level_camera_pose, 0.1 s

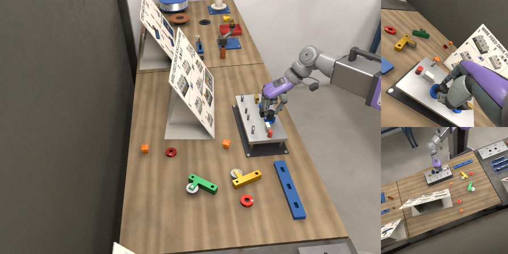R 257 722 875, -1 100 0, -100 -1 -8, 5, tips 14 29 122, 16 66 123, 6 34 81, -8 30 75, -18 32 65. Base. Camera 834, -3 67 75, 100 5 0
R564681469499600500400499492005t500500500i500500500m500500500r500500500l500500500 B500500500

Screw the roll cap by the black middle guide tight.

R564680469499600500400499492010t501496500i500504500
